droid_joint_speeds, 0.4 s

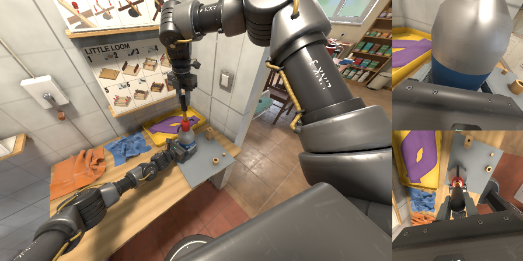R joints 126 8 -130 74 -67 43 -158, 609 -165 353, 0 0 -100, -77 -64 -1, 29. L joints 50 3 -88 60 8 5 -126, 615 -175 65, 46 -87 -17, -89 -46 0, 92. Torso joints 789. Base. Head -22 45. Camera 125 -30 668, 66 -26 -70, -37 -93 0

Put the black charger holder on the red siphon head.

[-0.07, 0.03, 0.02, 0.05, 0.05, -0.09, 0.05, 0.78, 0.00, 0.00, 0.00, 0.00, 0.00, 0.00, 0.00, 0.27, 0.000, 0.000, 0.000, 0.000, 0.00, 0.00]
